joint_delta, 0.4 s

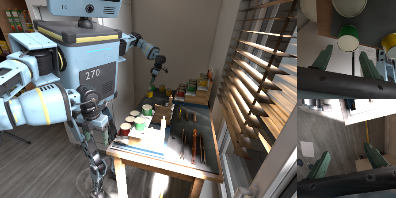R joints 83 63 -89 136 73 -85 -30, 298 -247 108, 0 1 -100, 97 25 0, 77. L joints 84 111 -101 123 89 -80 26, 140 524 92, -29 -8 -95, 28 -96 0, 61. Torso joints 502. Base. Camera 720 -542 551, -44 77 -46, 86 51 2

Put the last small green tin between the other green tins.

R498500499499499501499500 L484465444474475570508500 B500500500
